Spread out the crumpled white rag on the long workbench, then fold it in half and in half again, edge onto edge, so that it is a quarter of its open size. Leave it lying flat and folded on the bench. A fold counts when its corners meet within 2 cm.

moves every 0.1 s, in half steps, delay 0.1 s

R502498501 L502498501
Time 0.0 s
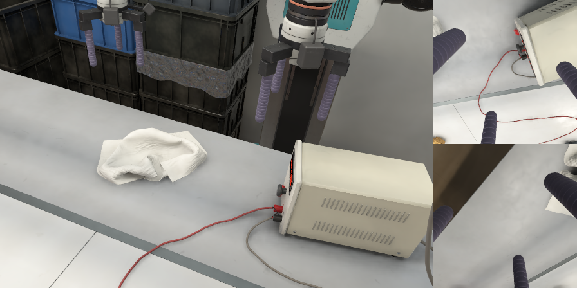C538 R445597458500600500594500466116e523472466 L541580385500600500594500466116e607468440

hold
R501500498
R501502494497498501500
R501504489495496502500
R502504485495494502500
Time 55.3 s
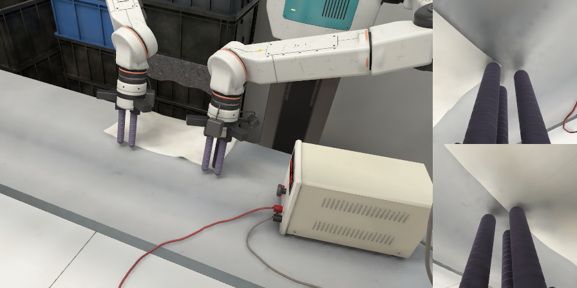C538 R455637420491597477534525591021e433538522 L510637400491597477564488424021e608545401

R488504468 L491506467
L500506488
hold
hold
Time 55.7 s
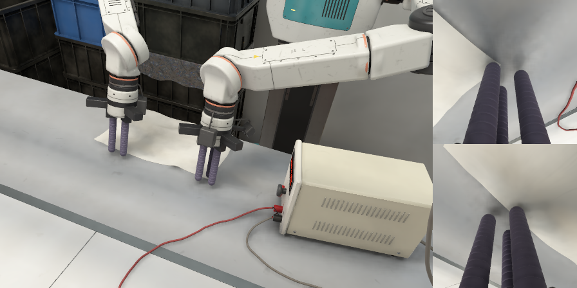C538 R453637413491597477534525591021e434537515 L507637393491597477564488424021e607546401

R510504527 L512506523
R519504552 L521506549e511496497
R523504566 L526506563e511498497
R525504565e496510551 L525506565e505496498
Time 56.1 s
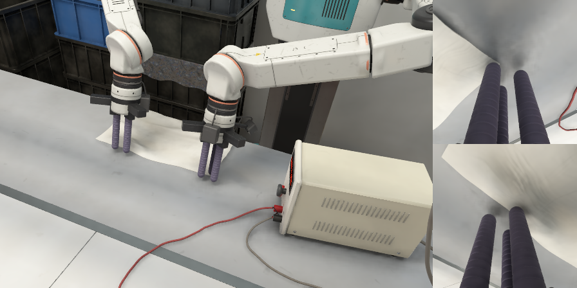C538 R454637418491597476534526591021e433537520 L509637398490597476564487424020e608545401

R524504564e499516550 L525506562e503494499
R524504564 L526506563e500496500
R525504562 L525506562e497496501
R525504562 L525506562e495498502
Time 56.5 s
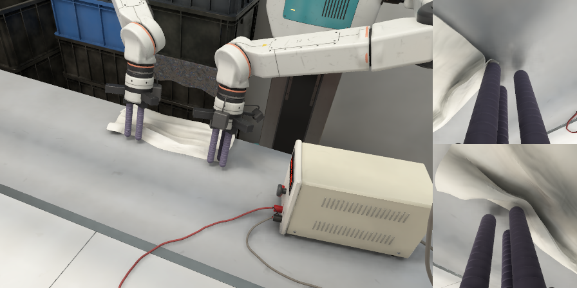C538 R459637431491597476534526590021e433539532 L514637411490596476564487424020e609542400

R524504564 L526506563e495496502
R521504560 L526506560e492496502
R515504538 L518506538
hold
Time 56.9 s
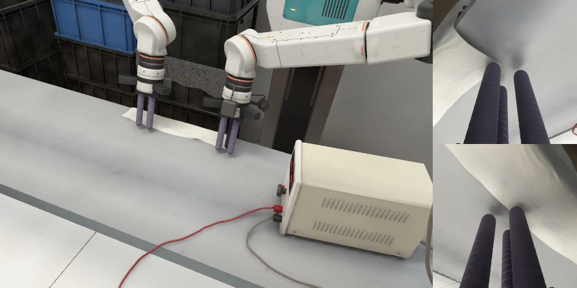C538 R464637444491597476534526590021e434542544 L519637423490596476564487424020e608540400

R502504504
hold
hold
hold
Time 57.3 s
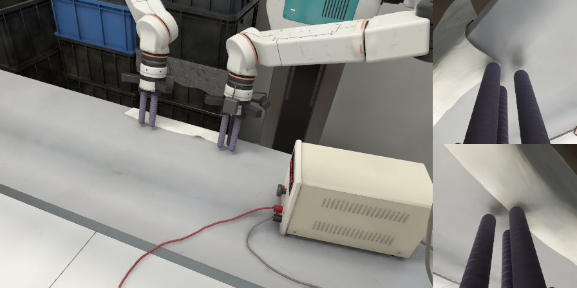C538 R465637445491597476534526591021e434542545 L520637425490597476564487424020e608540400

hold
R501504498 L501506498
R492504477 L494506478
R483504453 L484506452497500501500e503512499
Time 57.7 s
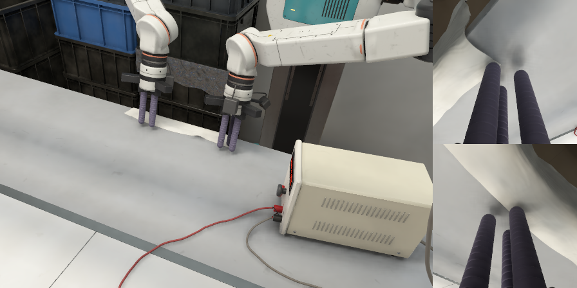C538 R465637445491597476534526591021e434542545 L519637425491597476564487424021e608540400

R477504439 L481506436
R478504437 L481504436497498501500
R478504437 L479504435496498502500
R477504439 L478504437495500502500
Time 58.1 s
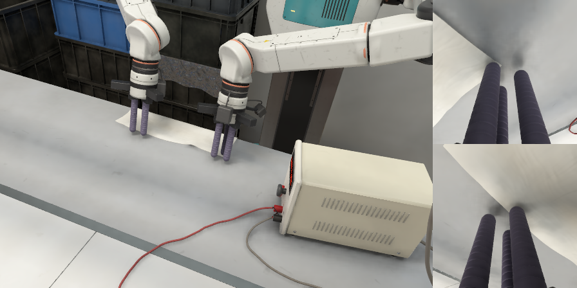C538 R460637433491597477534525591021e433540534 L515637413491596475564487424021e608541400

R477504439 L480504438495500502500e502526501
R477504439e505492443 L480504438496500502500e502530501
R480504438e506502448 L481506436496500502500e491518504
R479504440 L480504438e491516504
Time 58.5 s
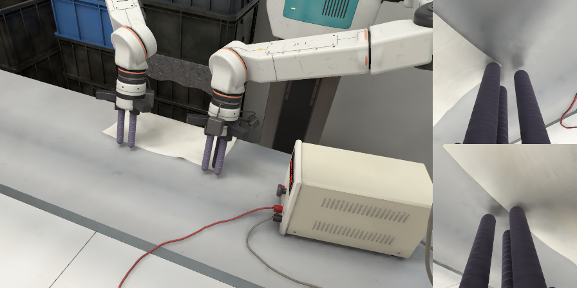C538 R455637420491597477534525591021e433537521 L510637400490596473564486425021e608544401

R477504439 L480504438496500502500e488518505
R477504439 L480504438495500502500e487516506
R479504440 L480504438e479516509
R479504440 L480504438496500502500e482518508
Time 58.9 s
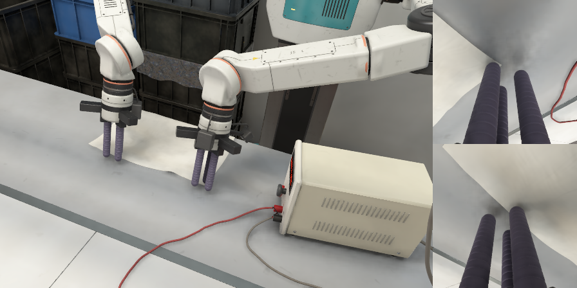C538 R450637406491597477534525591021e435536509 L505637387489595471564484425021e606546401

R477504439 L480504438496500502500e481520510
R479504440 L481504436496498502500e473518512
R479504440 L480504438496500502500e472518514
R479504440 L480504438495500502500e470520517
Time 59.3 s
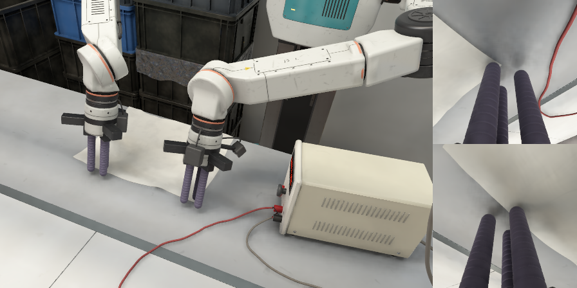C538 R445637393491597477534525591021e438537498 L500637373488595469564484425021e601549404

R479504440 L480504438e463522520
R480504445 L481504444496500502500
R487504465 L488504464
hold
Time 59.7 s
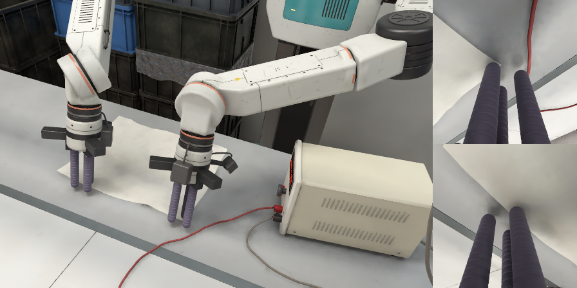C538 R440637380491597477534525591021e443539487 L495636360488594468564483425021e595552407

hold
hold
R500484512500504500500 L504484509500498500500
R501464523501506498510 L508466518503494502510
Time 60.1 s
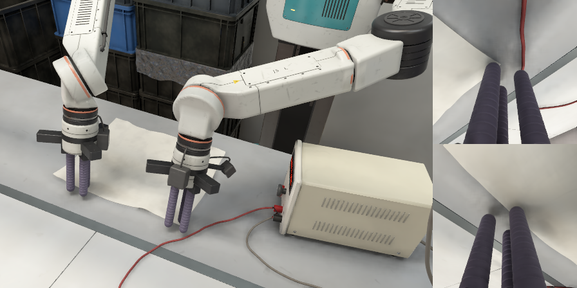C538 R440637378491597476534525591021e444540486 L494636358487594467564482425020e594552408

R499462538503512495500 L512464532508488502500
R496472555507520492521 L517476547513482501521e509494496
R493486565509524492500 L520488555518478501500e509502496
R491494569511526493510 L519496556521476500510e505500498
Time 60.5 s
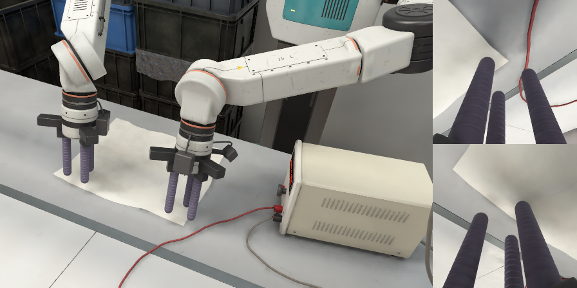C538 R439631386492598480543522587042e441535492 L496631365489595471571487430042e597548405

R492496571512528491500 L519496556522474498500e497498501
R492494571512528491511e487500534 L520496557522474498511e498498499
R492494571514526492500e487502534 L521496560520474497500e499498497
R492494571513526494511 L522494558519474495511e500500500
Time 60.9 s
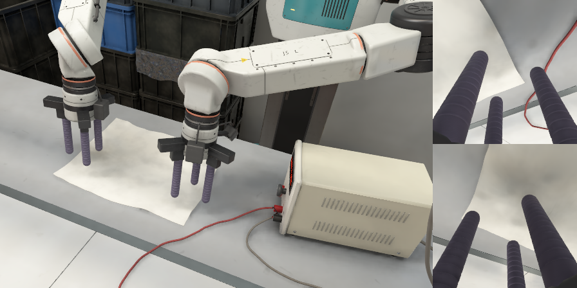C538 R437630402496599489562511578063e437533502 L500630377494599485583497444063e600546404

R492492571513528494500 L519494559519474495500
R492494567513526494500 L518496554519474495500
R495494541508516498500 L512496532511484497500
L507498511
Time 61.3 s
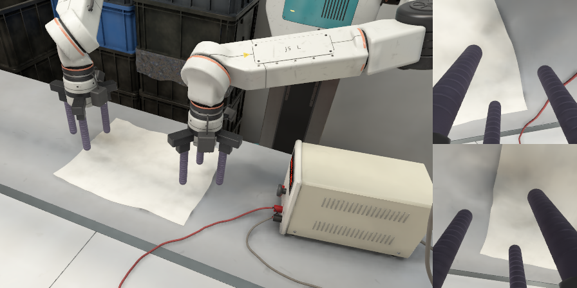C538 R435629417500600498577501564074e435533511 L504629390499600498592500462074e601545403

hold
hold
hold
hold
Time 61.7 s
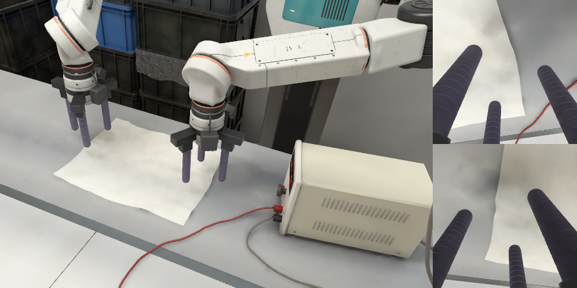C538 R434629418499600500578500562074e435532512 L505629391500600500593500464074e601544403

L501496503
L500496504
hold
hold
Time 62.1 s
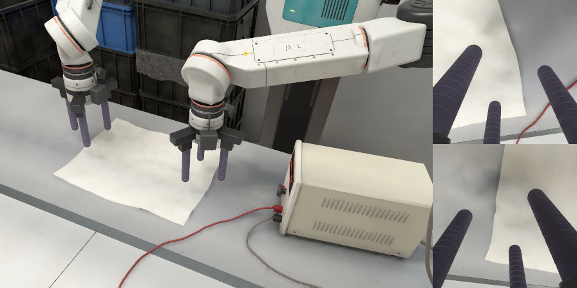C538 R434629419499600500578500562074e435532512 L505629391500600500593500464074e601544403

hold
R502510501 L502510501
R502524501 L503524499e493524505
R502528501 L504530500e495530504
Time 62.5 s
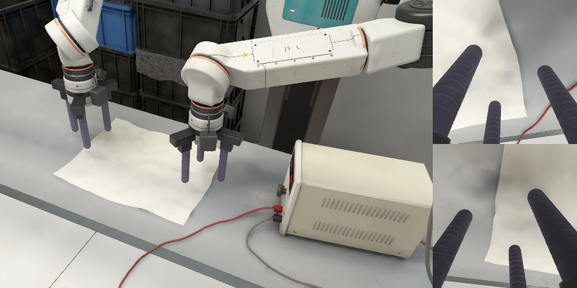C538 R434631418500600500578500562074e435532511 L505631391500600500593500464074e600544404

R502528501500500500500 L504528500
R502526504 L503528499500500500500
R503524502500500500489 L502524501500500500489
R504514500 L500514504
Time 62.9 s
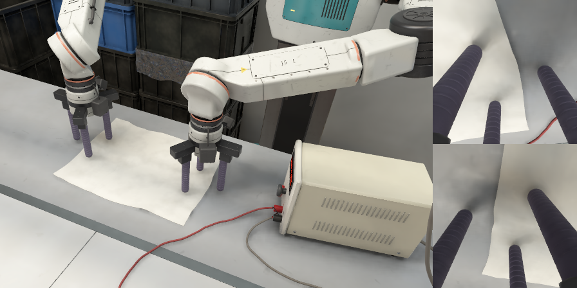C538 R434638419500600500578500562074e435534509 L505638391500600500593500464074e600549404

R507504499500500500479 L498504503500500500478
R507504499 L496504502
R505504498500500500490 L496504502500500500489
R507504499 L496504502
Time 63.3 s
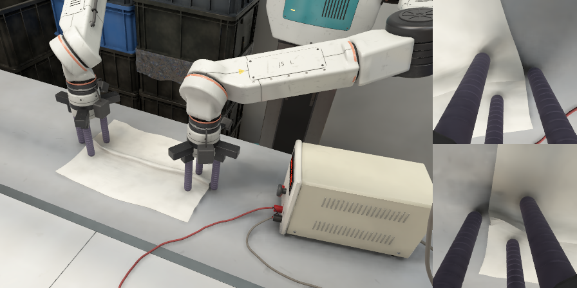C538 R435638418500600500578500562048e435535508 L504638391500600500593500464047e599550405

R506504501501500503490 L497504501500500500490
R509504500501500503490 L496504502
R507504499500500500490 L498504503498500499490
R507504499500500500490 L497504505498500499490
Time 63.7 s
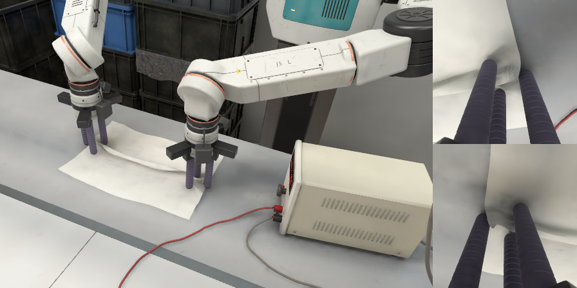C538 R437638417500600500578500562028e436534508 L503638392499600500593501464026e598550405

R506504501500500500490 L498504503500500500490
R507504499500500500490 L495504504500500500490
R507504499502500501493 L496504502500500500494
R506504501502500501493 L499504502500500500494
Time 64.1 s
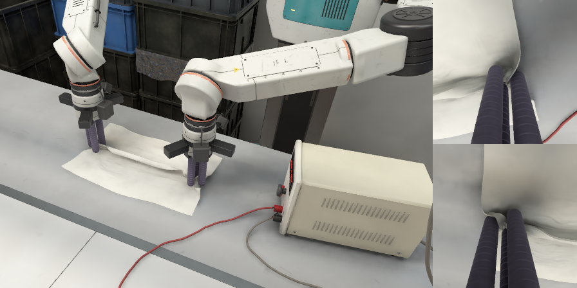C538 R438638417500600500578500562010e436534507 L501638392499600500593500464009e596550406

R503504502500500500495 L502504501500500500495
R503504502500500500495 L503504502500500500495
R503504502500500500495 L502504501500500500495
hold
